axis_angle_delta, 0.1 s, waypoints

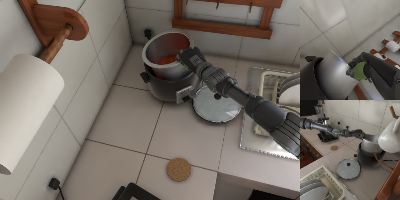R 668 -566 1162, 42 -52 -74, 64 -42 65, 1, tips 17 48 111, 25 68 113, 7 64 113, -12 48 56, -26 46 51. Camera 480 201 1979, 25 -54 -80, -95 -30 -10

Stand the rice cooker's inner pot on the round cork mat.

position: -0.2 -0.2 -3.0; rotation: 0.50 0.87 -0.02 2.1; gripper: 0.0; thumb: 0.9 2.9 -1.9; index: -0.2 -1.6 -0.4; middle: -0.2 -2.1 -1.2; ring: 0.0 -0.2 0.2; little: 0.0 0.0 0.0
